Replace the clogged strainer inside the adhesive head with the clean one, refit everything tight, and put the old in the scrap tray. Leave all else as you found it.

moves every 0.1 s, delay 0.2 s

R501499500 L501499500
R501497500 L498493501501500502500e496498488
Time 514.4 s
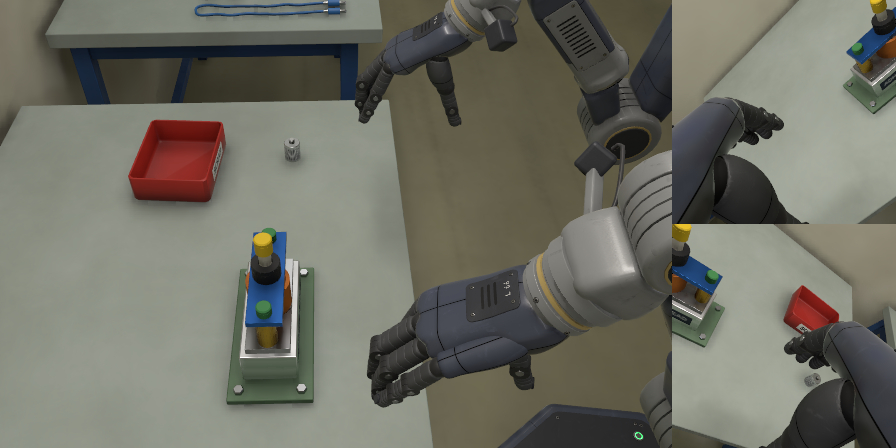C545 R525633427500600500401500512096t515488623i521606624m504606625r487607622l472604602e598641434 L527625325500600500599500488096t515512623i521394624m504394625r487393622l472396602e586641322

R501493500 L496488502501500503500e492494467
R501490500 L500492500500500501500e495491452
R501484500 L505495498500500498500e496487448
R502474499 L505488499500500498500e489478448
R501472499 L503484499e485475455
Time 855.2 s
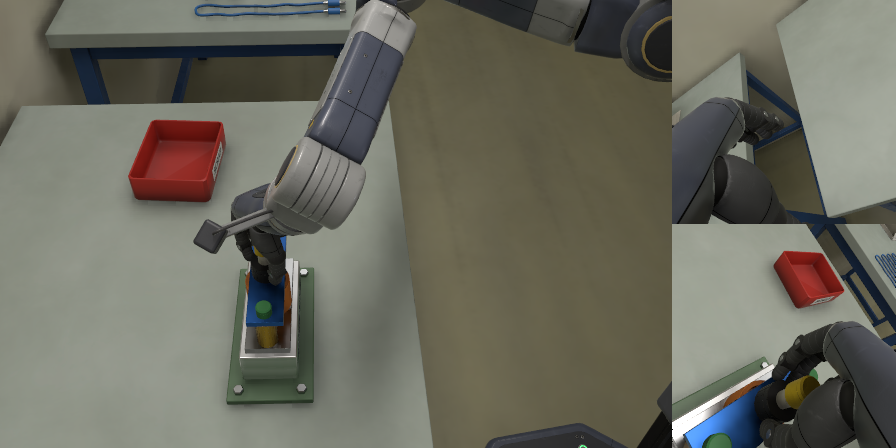C545 R479656383500600500429500570036t514520624i523572625m506571625r490543556l478542551e520581436 L531624268500600500598500518096t515512623i521394624m504394625r487393622l472396602e601629243

R501500501500444500500t501500500i500501500r500498506l501498505e529492546
R501499501499446500500r500498504l500498504e530490539
R500499501499454500500m500501500r500497504l501498504
R500499501499464500500r500498504l500499505e517493517
R500499501499470500500
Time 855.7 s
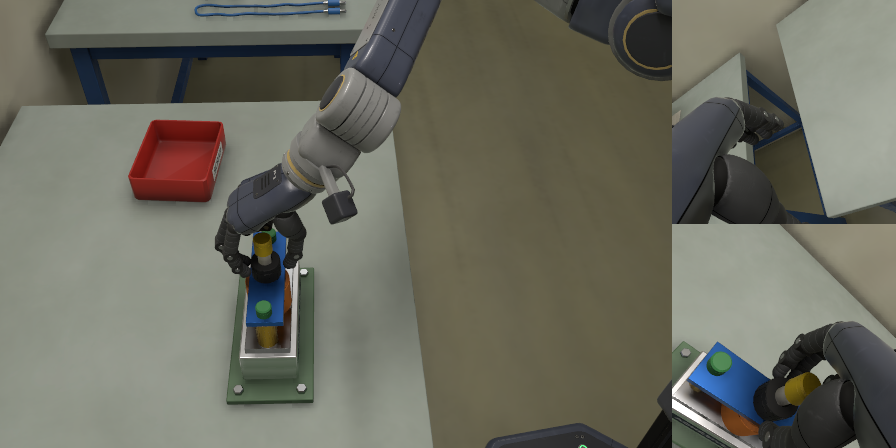C545 R480656383501600500401501483039t514519624i523573625m506573625r490541560l478540555e532577456 L531623268500600500598500518096t515512623i521394624m504394625r487393622l472396602e601629243

R499499501499472500500i500501500
R499498501499473500500r500500502
R499498501500473501500
R500499500500473501500r500501501e504536510
R501500500499473500500r500501501e504549508
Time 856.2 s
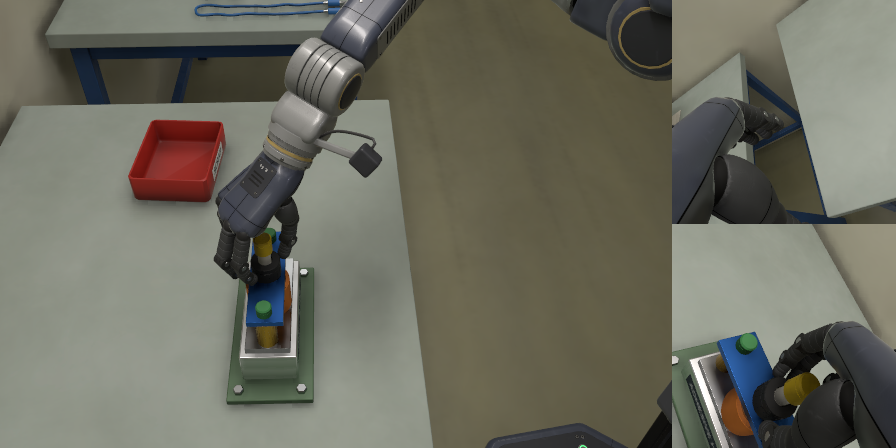C545 R479655383500600500430500428039t515520624i523574625m506574625r490539565l478539559e539578463 L531623268500600500598500518096t515512623i521394624m504394625r487393622l472396602e601629243

R501500500499470500500e500555500
R500499500500462501500e493559487
R500499500501456500500e484549474
R501501500501451500500
R501501500501446500500t500501500m500498500e466498459
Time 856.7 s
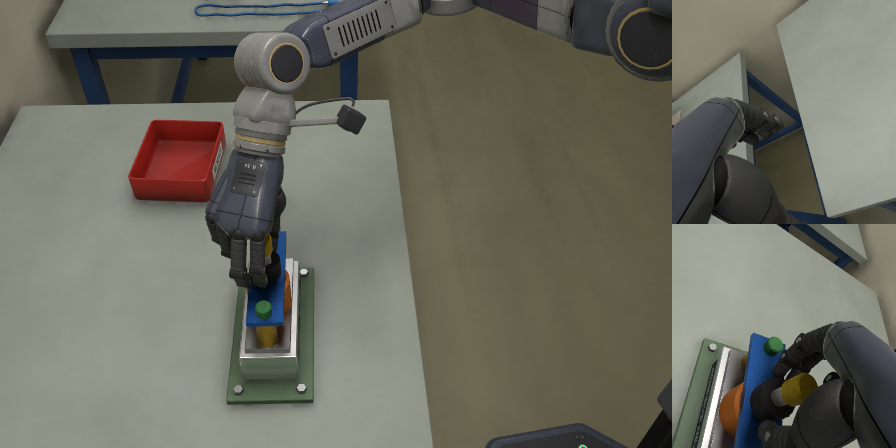C545 R479655383500600499489499401039t515520624i523574625m506574625r490540566l478539559e537606460 L531623269500600500598500518096t515512623i521394624m504394625r487393622l472396602e601629243

R501499499501443500500t500505500i500497500m500495500
R501498499500443501500e464482446
R501498499500460501500i500497500m500495500
Rt500503500i500497500m500495500
Rt500499500i500497500m500495500
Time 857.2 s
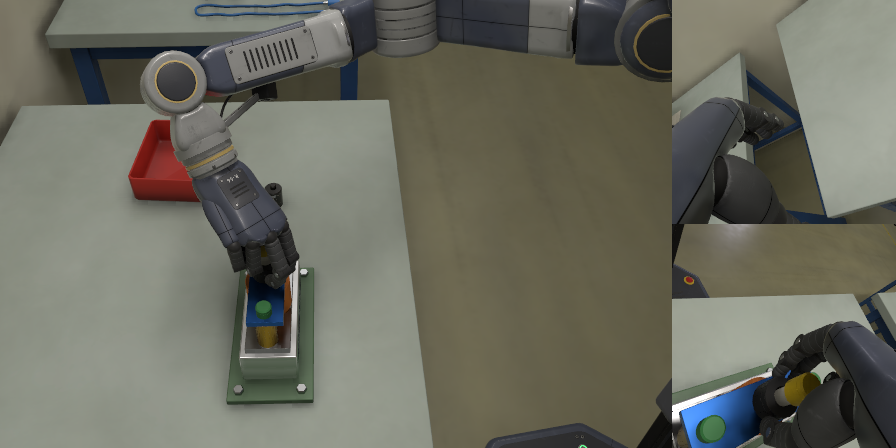C545 R479655383500600498575499434032t515523624i523571625m506569625r490540566l478539559e521602437 L531624268500600500598500518096t515512623i521394624m504394625r487393622l472396602e601629243

Rt500501500i500501501m500499500
Rt501512497i500496499m500495497r500500499l501500499
Rt502523494i499491498m500490496r500500497l501500497
Rt502520495i499491498m500490496
Rt502519495m500489496r500500497
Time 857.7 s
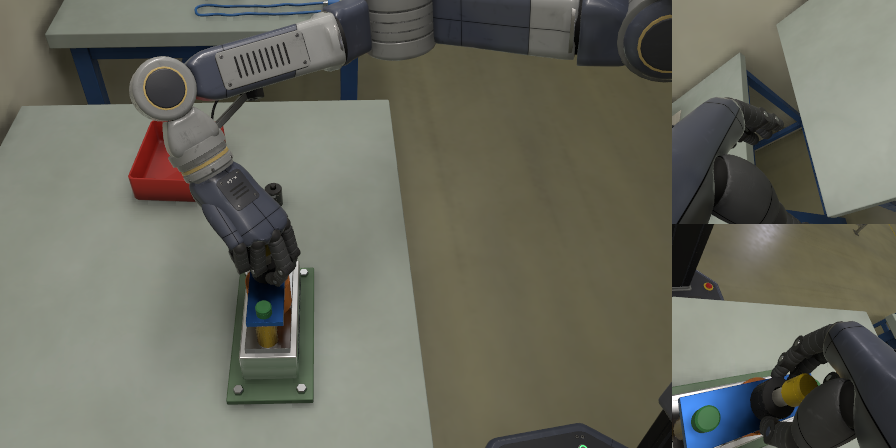C545 R479655383500600499577500436029t515525624i524570625m506567625r490540565l479539558e521602436 L531624268500600500598500518096t515512623i521394624m504394625r487393622l472396602e601629243

Ri499491498r500500497l501501497
R502499502t502520495
Rt502520494i499490498r500500497
Rt502523493i499489497m499488495r500500497l500500498
Rt502525492i498488497m499486495l500500498
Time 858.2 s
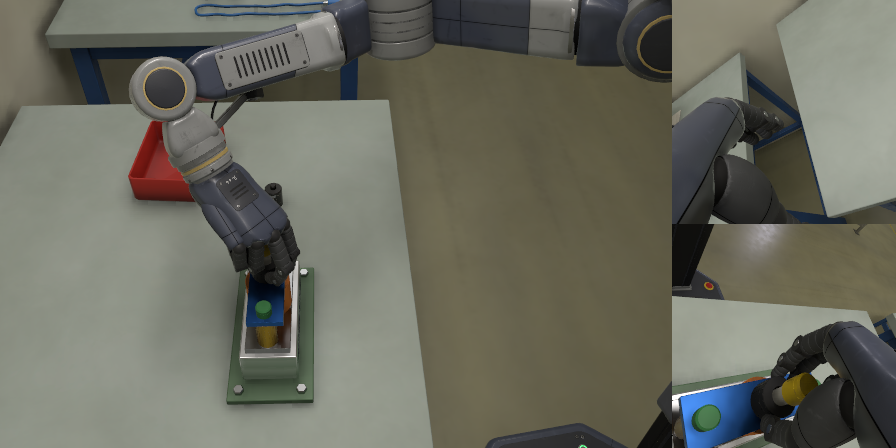C545 R479655383500600499577500436028t515525624i524570625m506567625r490540561l479540554e521602437 L531624268500600500598500518096t515512623i521394624m504394625r487393622l472396602e601629243

Rt502527491i498487496m500485494r500501497
R502499502500507500500l500501499
R502499502501529500500l500501499
R501500502501549500500e527512544
R501500503500557500500t505527491i498489497r499501499l500501499
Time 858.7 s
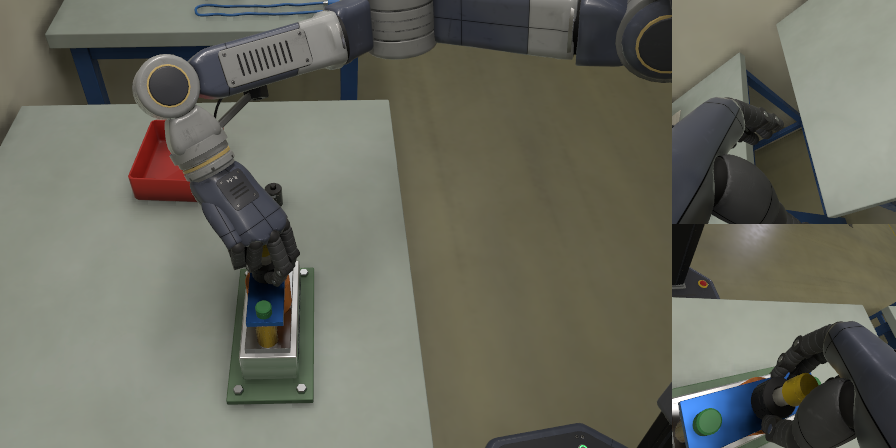C545 R479655383500600501562500422027t513525624i524569625m507567625r490541557l479541552e524604442 L531624268500600500598500518096t515512623i521394624m504394625r487393622l472396602e601629243

R501500502499557500500e535509542
R501500502499552500500
R502499501499547500500t506527491i498488497m499485494r500502499e524493526
R502499501500543501500
R502500500500540501500
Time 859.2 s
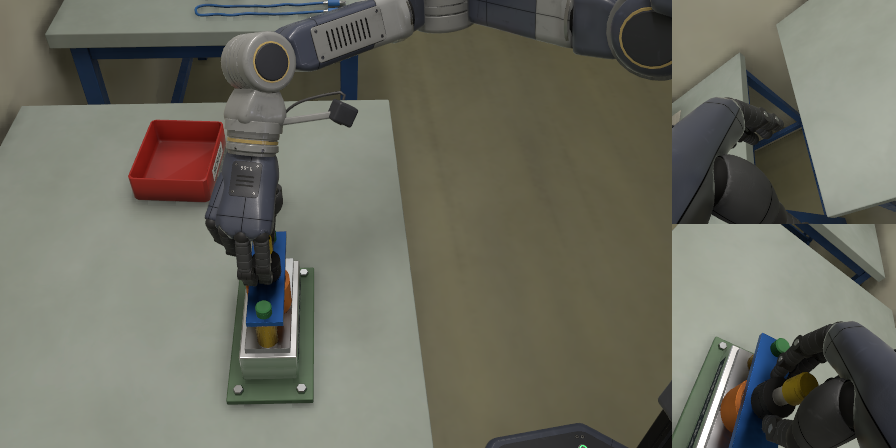C545 R479655383501600500467500406027t514526624i524569625m507567625r490542556l478542551e540605463 L531623268500600500598500518096t515512623i521394624m504394625r487393622l472396602e601629243

R502500500499538500500e504493505
R502500500500538500500
R502500500500538500500
R502500499500538500500
R502500499500543500500
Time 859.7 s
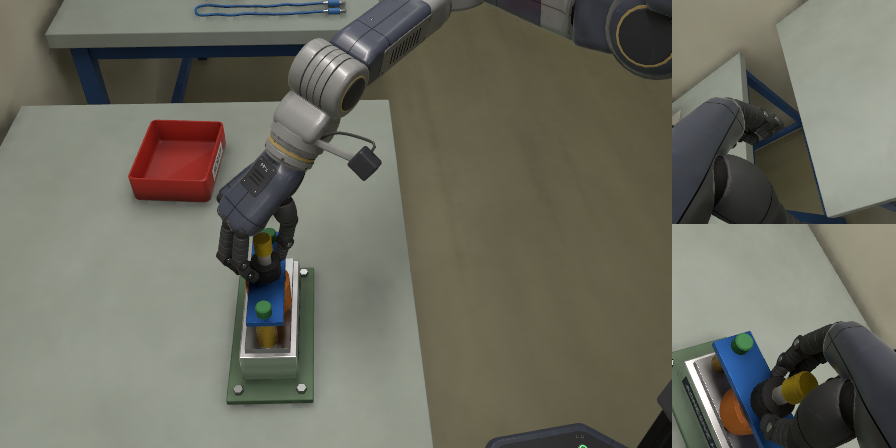C545 R479655384501600500412500452027t516526624i524569625m507567625r490543556l478542551e541601466 L531623268500600500598500518096t515512623i521394624m504394625r487393622l472396602e601629243

R501500499500549500500e472507469
R501499499500554500500
R500499499501557501500e466508451
R500500499501558500500e469507447
R500500499501558500500e472491449
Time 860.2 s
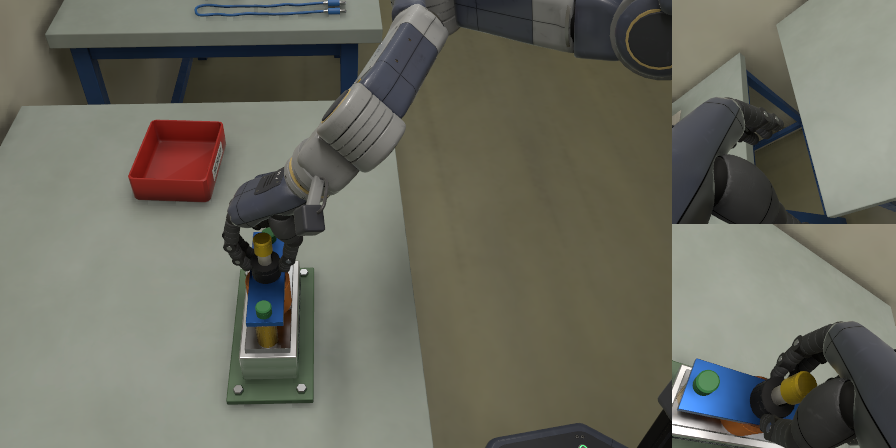C545 R480655384500600499410501544027t516525624i524569625m506566625r490543556l478542551e527606448 L532623268500600500598500518096t515512623i521394624m504394625r487393622l472396602e601629243

R500500499501558500500e475472452
R500500500501558500500e480463455
R499499500500546500500t502516496i499494499m500492498e488468467
R499499501500522500500t500501500i500499500m500499500
R499499501500494501500t501499500i500501500m500501500e499478499 Le499500501
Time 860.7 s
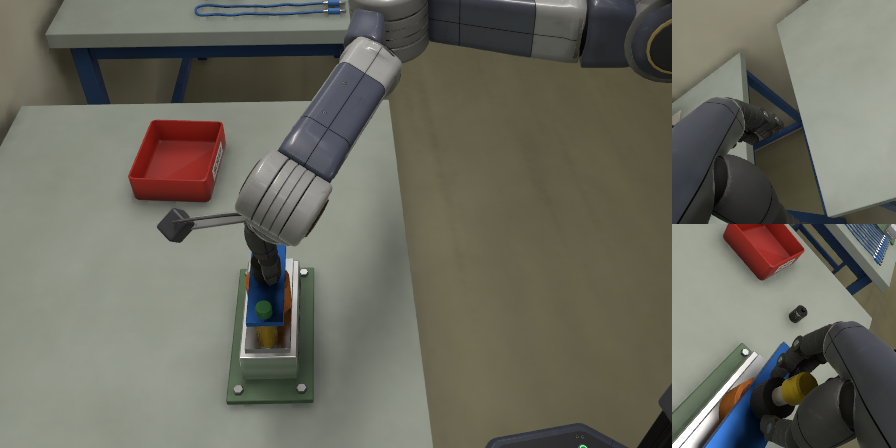C545 R480656383500600500485500599027t515525624i524569625m506566625r490543556l478542551e517597427 L532624268500600500598500518096t515512623i521394624m504394625r487393622l472396602e601629243

R499499501499466501500t501497500i500503500m500502499e504465515
R500499502499448500500t501497500i500504500m500503499e509468528
R501500502500443499500t500496499i500505500m500505499r500499502l500499501
R501500501500443500500t500497500i500502500m500505500r500498504l500499504
R501499501500442500500t500499500r500497505l500499503
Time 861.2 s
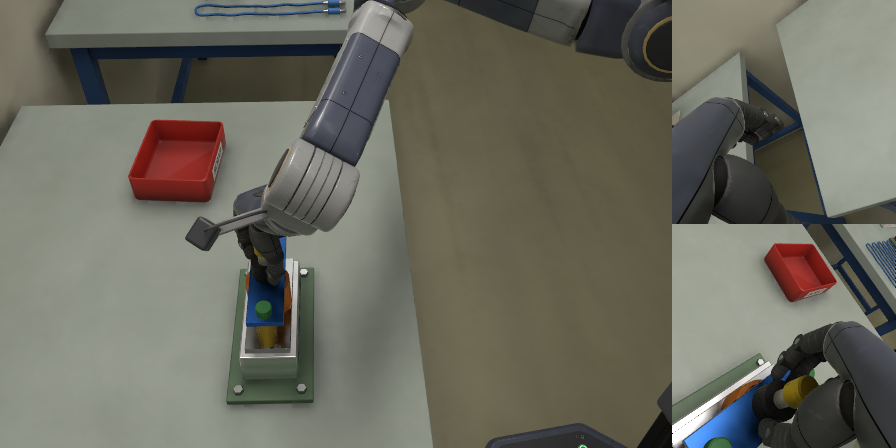C545 R479656383501600500434500575037t515520624i524573625m506571625r490543556l478542551e520580434 L531624268500600500598500518096t515512623i521394624m504394625r487393622l472396602e601629243

R501499501499443500500r500498506l501499505e529492548
R501499501499446500500t500501500r500499503l500500503e530490541
R501499501499450501500r500500502l500500503
R501498500499459501500r500500502l500500502e520491520
R500499500499468500500e514498515
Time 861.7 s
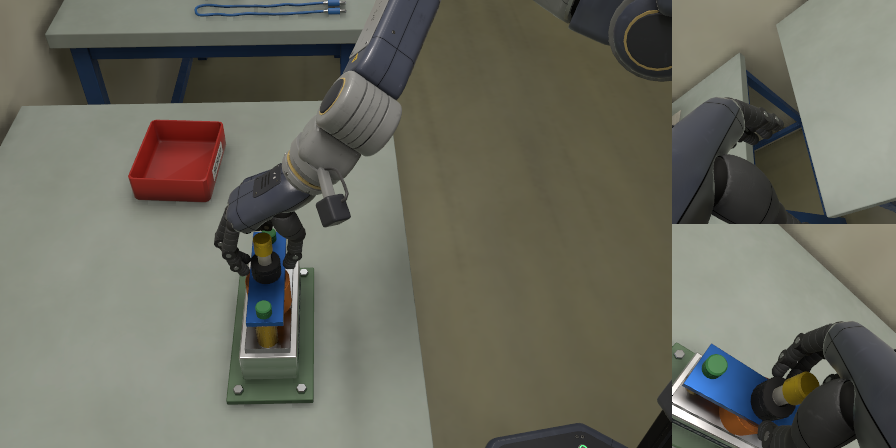C545 R480656384501600501402501480040t515519624i524574625m506574625r490540562l478540557e534576458 L531623268500600500598500518096t515512623i521394624m504394625r487393622l472396602e601629243

R499499500499471500500r500500502e510511513
R499499500499471500500r500500502l500500501
R500499501499472500500
R500499501499472501500e504535508
R501499500500471501500l501499501e504549507
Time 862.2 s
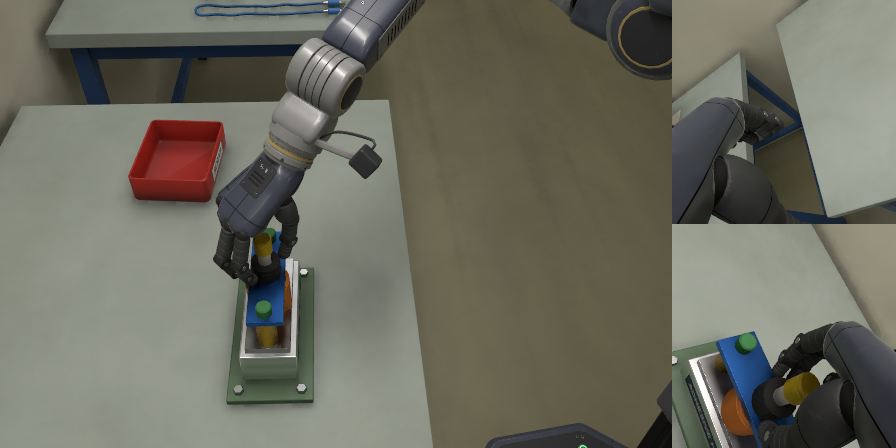C545 R479655383501600500429500429040t515519624i524574625m506574625r490540565l478540559e539579464 L531623268500600500598500518096t515512623i521394624m504394625r487393622l472396602e601629243

R501499500500469500500e500557498
R500499500500463500500e493559485
R501500500500456500500e484544474
R502501500501450500500
R501500499501446501500t500501500i499499500m500499500
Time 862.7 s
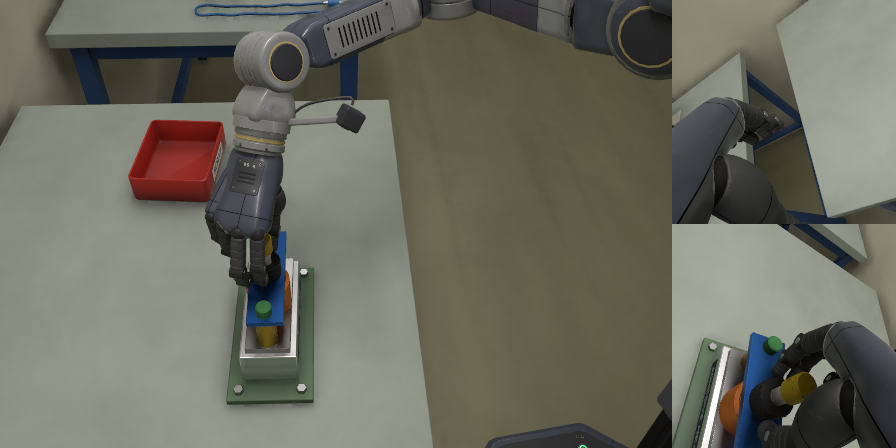C545 R479655384501600499489499401039t515519624i524574625m506574625r490540566l479539560e537607460 L531623269500600500598500518096t515512623i521394624m504394625r487393622l472396602e601629243

R500499499500443501500t500505500i499496500m500496500e463487452
R501499499500443500500
R501498499501461500500i500496500m500496500
R500497500501485501500t500501500i500496500m500496500
Rt500499500i500501500m500496500
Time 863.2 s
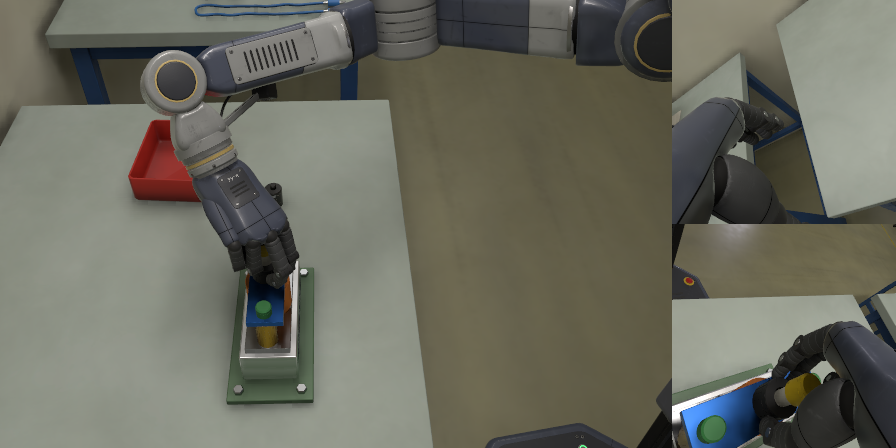C545 R479655383501600498575498434033t515522624i523570625m506570625r490540566l479539560e521604437 L531624268500600500598500518096t515512623i521394624m504394625r487393622l472396602e601629243

R501499502m500496500
Rt500507499i500496499m500498499
Rt501517496i499491498m500493497r500500497l500500498
R500500501501501500500t501515497i499492499m500494498l501500497
R501500502501518500500t502516496i499492498m500492497r500500497e507502516
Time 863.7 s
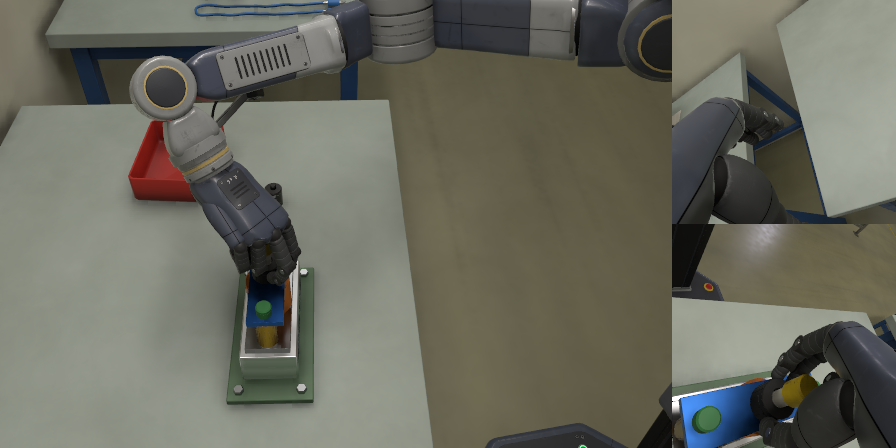C545 R479655383500600499577499436030t515524624i524569625m506568625r490540565l479539559e521603436 L531623268500600500598500518096t515512623i521394624m504394625r487393622l472396602e601629243

R501500502501541500500t502519495i499489498m499490497r500500497l501500497
R501500502500554500500t503523493i499487497m499489496r500500497e532514548
R501500502499558501500t503526491i498486496m499487495l500500498
R501500502499554501500t504529489i498485495m500486494r500500497l500500498e534505539
R502500501500549500500t504531489i497483495m500485494l500500498
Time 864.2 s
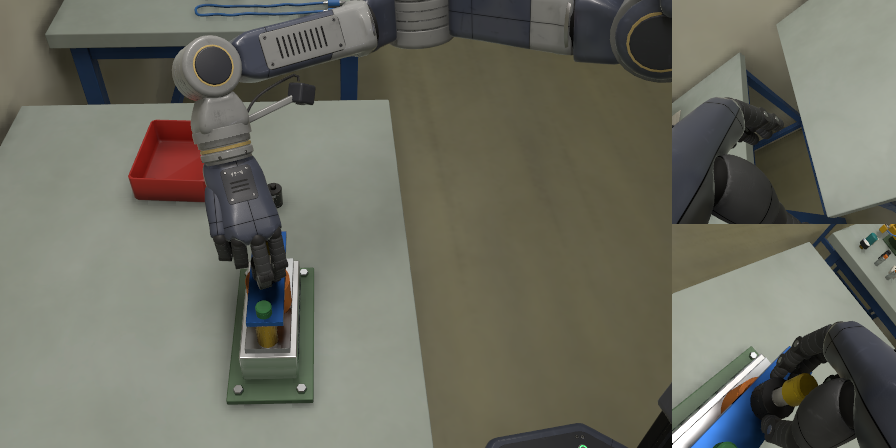C545 R479655383500600500513500401027t514526624i524569625m506568625r490540561l479539555e533608455 L531623268500600500598500518096t515512623i521394624m504394625r487393622l472396602e601629243

R501500501500545500500t505530489r500501497l500501498
R502500500499541500500l500501498
R502500500500538501500e507492508
R502500500500537500500
R502500500500538500500r499501499l500501499
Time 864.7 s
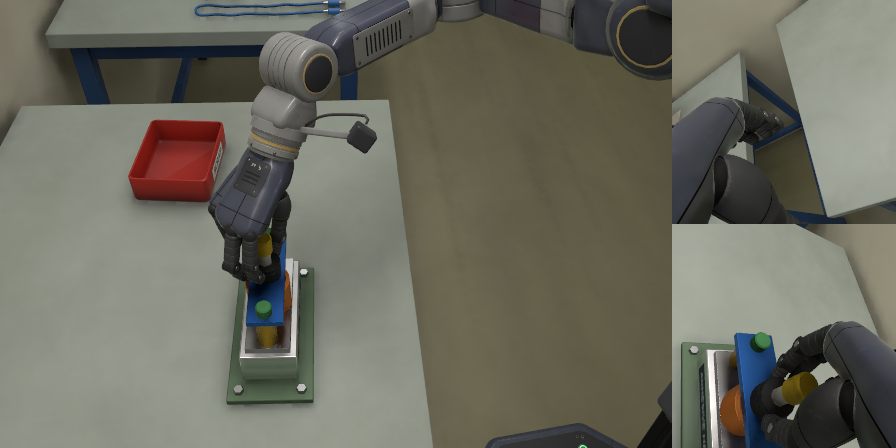C545 R479655384500600500435500424027t514526624i523569625m506567625r491540557l479540552e543605466 L531623268500600500598500518096t515512623i521394624m504394625r487393622l472396602e601629243

R501500500500538500500
R501500500500540500500
R501500499501546500500r500502499e475507474
R501500499501552500500
R500500499500556500500e466508454
